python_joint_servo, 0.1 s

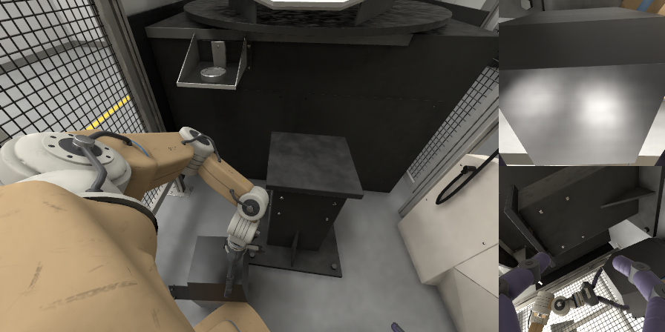R joints 46 35 -85 70 9 32 -113, 435 -80 369, 36 90 -23, -50 -2 -87, 66, tips 0 -42 146, 0 41 146. L joints 66 41 -98 100 -72 -32 -161, 257 319 289, -16 13 -98, -64 -77 0, 126, tips 0 102 126, 0 -102 129. Torso joints 125. Head 53 44. Camera 149 66 992, 43 57 -70, 80 -60 0
right.servo_j([0.797, 0.606, -1.491, 1.220, 0.149, 0.551, -1.969])
right.gripper.move(0.066)
right.move_thumb(0.000, -0.042, 0.146)
right.move_index(0.000, 0.041, 0.146)
left.servo_j([1.152, 0.723, -1.712, 1.752, -1.260, -0.552, -2.807])
left.gripper.move(0.126)
left.move_thumb(0.000, 0.102, 0.126)
left.move_index(0.000, -0.102, 0.129)
torso.move(0.125)
head.move(0.926, 0.768)

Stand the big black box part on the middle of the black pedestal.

right.servo_j([0.796, 0.604, -1.491, 1.218, 0.149, 0.553, -1.969])
left.servo_j([1.151, 0.718, -1.757, 1.718, -1.191, -0.550, -2.844])
left.move_index(0.000, -0.103, 0.128)
head.move(0.926, 0.770)
